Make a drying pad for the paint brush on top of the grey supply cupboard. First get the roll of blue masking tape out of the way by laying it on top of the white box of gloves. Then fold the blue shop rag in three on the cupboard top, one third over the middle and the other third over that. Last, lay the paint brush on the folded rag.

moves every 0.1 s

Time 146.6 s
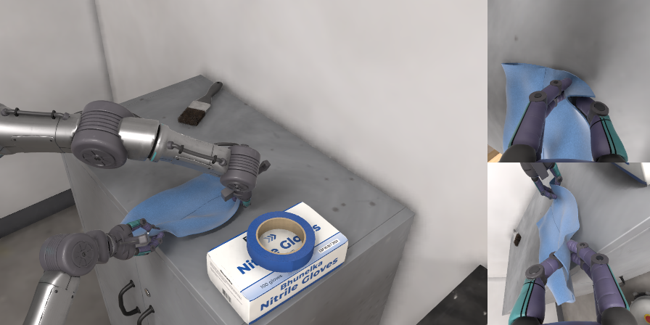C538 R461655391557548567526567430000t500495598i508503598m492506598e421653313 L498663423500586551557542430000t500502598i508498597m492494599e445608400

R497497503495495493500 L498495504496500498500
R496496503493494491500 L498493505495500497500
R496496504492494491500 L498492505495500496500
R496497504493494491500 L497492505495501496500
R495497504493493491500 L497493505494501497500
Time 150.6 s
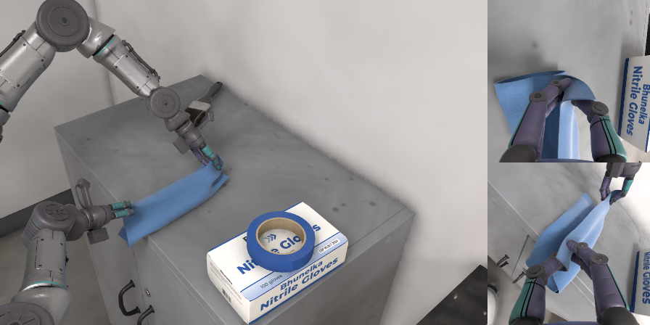C538 R445656407548550572579440488000t500496598i508503598m492506598e433628322 L485657441559579482547449428000t500502598i508498597m492494599e420585450

R496505504494492490500 L496505504494501495500
R495506504494492490500 L496504504494501494500
R495506504493492491500 L497504504494501494500
R496505504494493493500 L498503504495501496500
R498504503496495495500 L498503504497500497500
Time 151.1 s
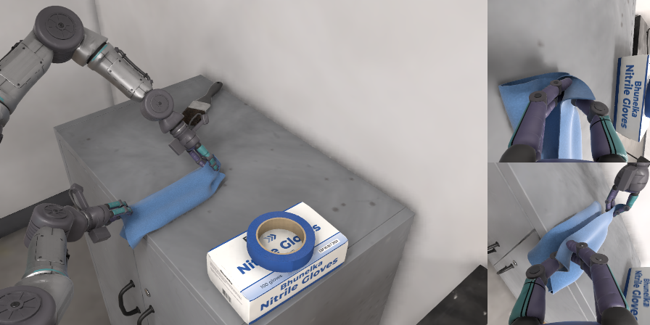C538 R443659409546550573569428506000t500496598i508503598m492505598e434625325 L484659443565571474541438433000t500502598i508498597m492494599e413593459

R499502501498497497500 L499501502498500498500
R499500500
hold
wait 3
R499500500500499499500 L499501500499500499500
R498500500499499498500 L498501500499500498500
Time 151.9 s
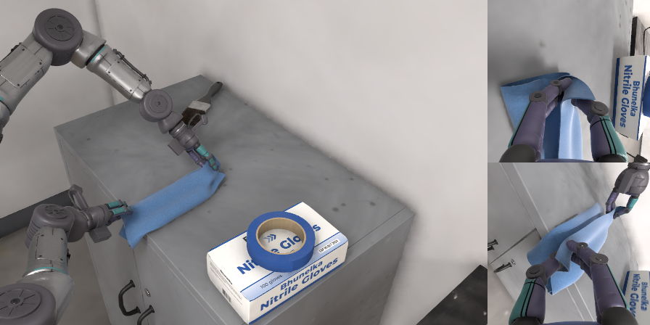C538 R443659410546550573567426508000t500496598i508503598m492505598e434624326 L484659443566570472540436434000t500502598i508498597m492494599e411596461

R498501501498498497500e500502501 L497501501498500497500
R498502502498497496500 L496501502497501496500
R498502502497496496500 L497500503496501496500
R498501501497496495500 L497500503496501496500
R498502501498496495500 L497501503496501495500
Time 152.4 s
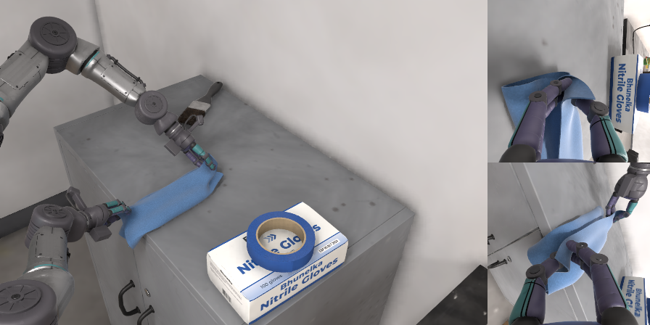C538 R442660411546550574561422515000t500496598i508503598m492505598e434624327 L482660444570563468534430437000t500502598i508498597m492494599e406602465

R498503501498496496500 L498501503496501495500
R499502501498497497500 L498500502
R499501501498498497500 L498500501498500498500
hold
hold
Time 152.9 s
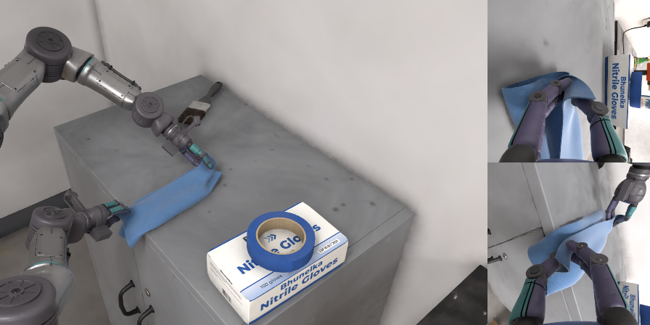C538 R442661411545550574556420520000t500496598i508503598m492505598e434623328 L481660445573558464530425441000t500502598i508498597m492494599e402607467

hold
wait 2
R500499500 L499499500t500483489m500516492
Rt500505497i500497498m500496498 L500498500t500489493i500506496m500510495
Rt500495499i500507499m500505499 L500497500t500502497i500496498m500500497
Rt500488499i500513499m500511499 L500497500t500511498i500489499m500493498
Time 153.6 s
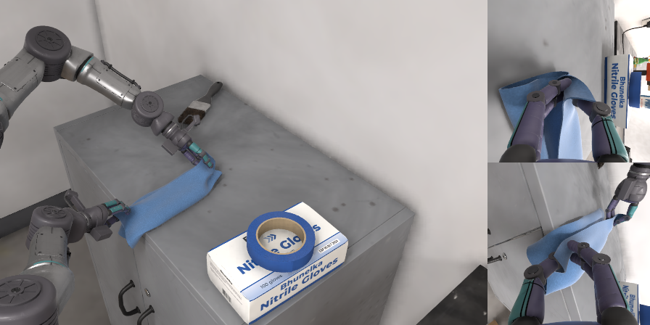C538 R442661411545550574556420520001t500494597i508505598m492507597e434623328 L481659445573558464530425441000t500503596i508497596m492494597e402607467

Rt500487499i500514499m500512500 L500497500t500513499i500487500m500491499
R499500499i500510499m500509500 L499498500t500513500i500488500
R497500498t500496500m500504500 L497498502t500506500i500494500
R495500495501500501500t500499500 L495498505501500501500t500501500i500499500m500499500
R492499492501499502500 L492499507501501502500
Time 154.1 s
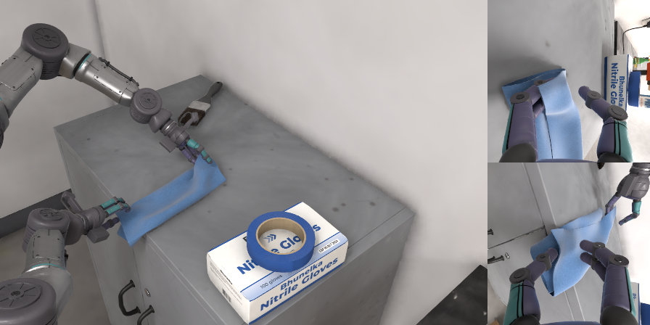C538 R440661410544550575557420520023t500482596i508517596m492517597e434623327 L480658447572559464531426440019t500516596i508485596m492486597e401605467

R490499490501498502500 L491499508501500502500
R491498488502499503500 L490499509501500502500e503478495
R492497487503500505500 L489498509502500502500e505477493
R493496486503500507500 L490497508503499503500e503479493
R494496485504500508500 L490495507504499505500
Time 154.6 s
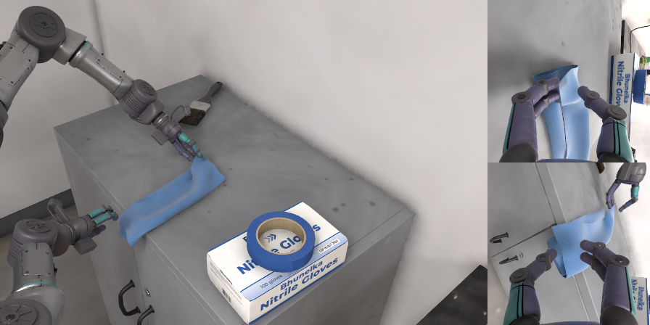C538 R436660404540550577562424518023t500482596i508517596m492517597e434624320 L475658451570563466534429438017t500515596i508486596m492486597e402596465

R497495485504502508500 L490494507505499506500
R499495485504504508500 L490493507505499506500
R501493485504506509500 L490492504506499507500
R501492485504507509500e498504483 L491491502507499508500
R503492486504507508500e497504483 L493490500507500508500
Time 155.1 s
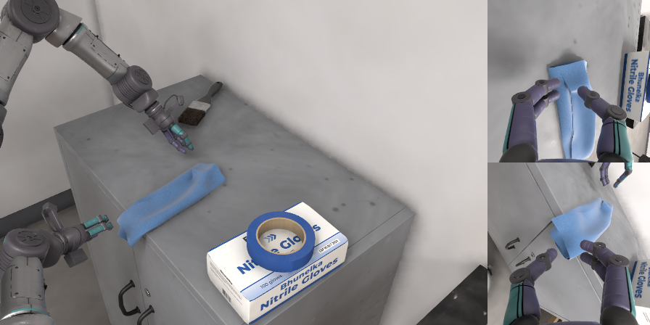C538 R435657395538550578575435505023t500482596i508517596m492517597e434625310 L469654454561575476544442431017t500515596i508486596m492486597e403584458

R504493486504506508500 L494488500508500508500
R506494486504506509500 L495487500509500509500
R507494486504506508500 L495487499509500509500
R507494489503505506500 L496489499507500507500
R505496492502504505500 L497492499505500505500
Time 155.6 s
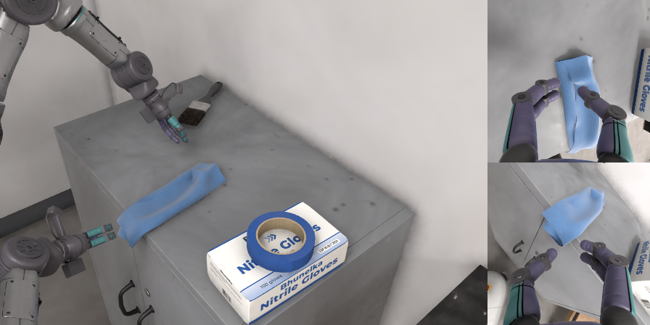C538 R439654389539550577583445493023t500482596i508517596m492517597e432624302 L467648454550586488551459424017t500515596i508486596m492486597e409572446

hold
R501499499 L500498500
L500499500
R500500500
L500499499500499501500t500502500i500498500m500498500
L503499497501499502500t500506500i500494500m500494500
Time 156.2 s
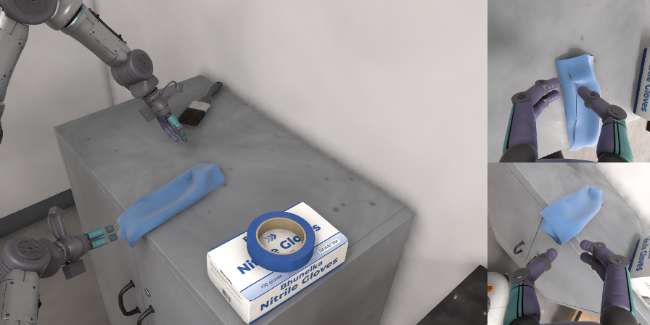C538 R439653388540550577584447491023t500482596i508517596m492517597e432624301 L466647454548587489552461424018t500515596i508486596m492486597e410570443

L506500493503498504500t500509500i500491500m500491500
L509501489505497507500t500511500i500489500m500489500
L512501486506496510500t500512500i500488500m500488500
L512503484507496511500t500510500i500490500m500490500
L510505485507496511500i500493500m500493500
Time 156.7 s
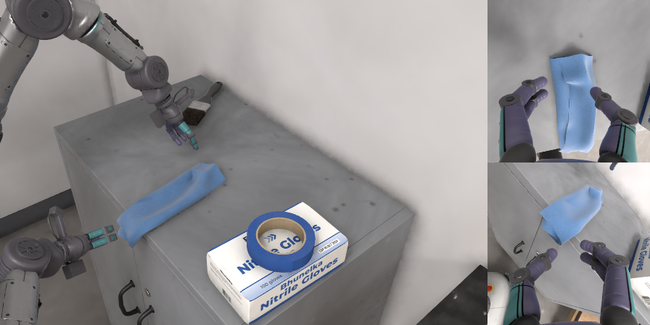C538 R439653388540550577584447492023t500482596i508517596m492517597e432624301 L471648448536593500560476424046t500530596i508472597m492472597e422569428

L509506488507496510500
L508506490506496510500
L507509491505497508500
L505513492503498506500
L505517493502499505500
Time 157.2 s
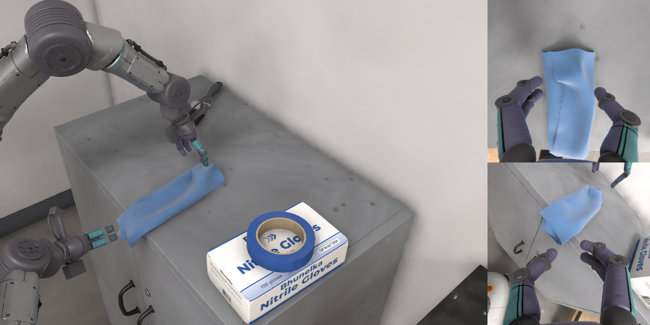C538 R439653388540550577584447492023t500482596i508517596m492517597e432624301 L475653443521597511567494426053t500533596i508468597m492468597e432575412

L505519495502499505500
L503518497502499504500
L501514499502499502500
L500507500501499501500
L499502500
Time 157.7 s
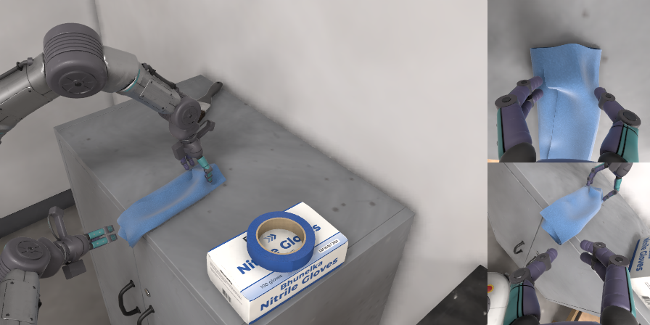C538 R439653388540550577584447492023t500482596i508517596m492517597e432624301 L476661441515598514569500427053t500533596i508468597m492468597e437582409

hold
hold
L500500500
L500503500
L499506501501500501500
L499507501
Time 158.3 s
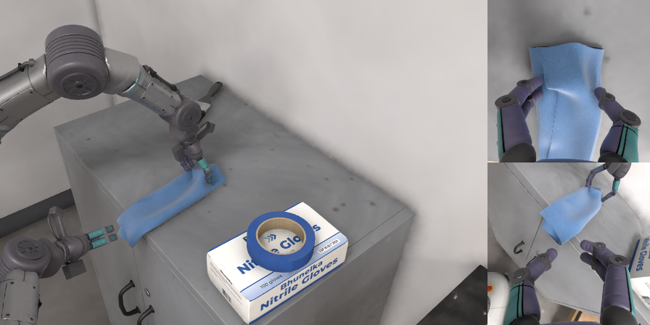C538 R439653388540550577584447492023t500482596i508517596m492517597e432624301 L476662441514598515569501428053t500533596i508468597m492468597e437583410

L499506501501500501500
L500504501501500501500
L500502500
L500502500
hold
